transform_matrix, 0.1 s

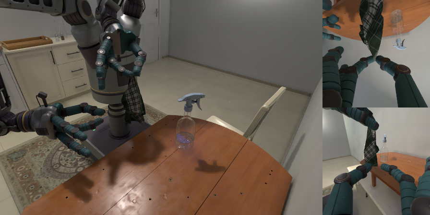R 518 -436 922, 63 78 0, 78 -63 0, 32, tips 0 -31 232, 37 164 206, 0 29 234, -37 164 206. L 590 -294 1099, 83 -29 -47, 36 93 6, 0, tips 0 12 233, 37 -124 233, 0 -15 237, -37 -124 233. Camera 1115 -720 1354, -56 64 -53, 74 67 2
right matrix: 0.006 0.776 0.631 0.518 0.001 -0.631 0.776 -0.436 1.000 -0.004 -0.004 0.922; gripper: 0.032; thumb: 0.000 -0.031 0.232; index: 0.037 0.164 0.206; middle: 0.000 0.029 0.234; ring: -0.037 0.164 0.206
left matrix: -0.420 0.361 0.833 0.590 0.224 0.930 -0.290 -0.294 -0.880 0.065 -0.471 1.099; gripper: 0.000; thumb: 0.000 0.012 0.233; index: 0.037 -0.124 0.233; middle: 0.000 -0.015 0.237; ring: -0.037 -0.124 0.233

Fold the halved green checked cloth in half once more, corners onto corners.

right matrix: -0.040 0.724 0.688 0.530 -0.046 -0.689 0.723 -0.415 0.998 -0.003 0.061 0.942; thumb: 0.000 -0.032 0.232; index: 0.037 0.165 0.207
left matrix: -0.420 0.361 0.833 0.590 0.224 0.930 -0.291 -0.293 -0.880 0.065 -0.471 1.099; thumb: 0.000 0.004 0.230; index: 0.037 -0.123 0.232; middle: 0.000 0.000 0.231; ring: -0.037 -0.123 0.233
